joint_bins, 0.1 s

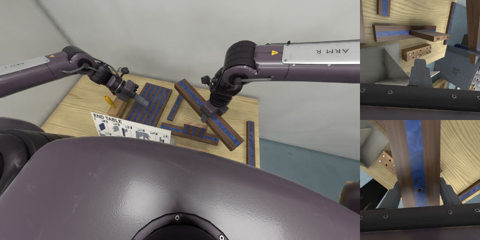R joints 108 24 -110 116 -70 9 -50, 389 -49 314, 0 3 -100, 77 -63 -2, 64. L joints 103 87 -119 112 -54 35 -60, 385 258 304, 0 -71 -71, 0 -71 71, 0. Torso joints 822. Base. Camera 115 17 791, 42 11 -90, 25 -97 0

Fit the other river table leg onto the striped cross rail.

128 118 123 114 132 131 98 125 128 128 128 128 129 128 128 0 129 128 128 128
